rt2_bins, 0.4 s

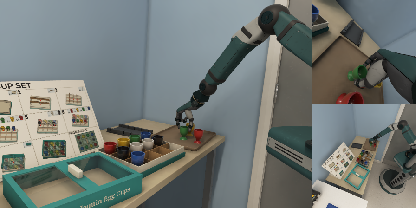R 591 330 61, 6 -8 -99, 78 63 0, 30, tips 15 16 124, 15 78 125, 6 43 74. Base. Camera -521 615 354, 98 -13 -16, -12 -99 6

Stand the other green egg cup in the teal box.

0 128 128 128 128 128 128 201 128 132 128 128 122 128 128 128 128 128 128 128
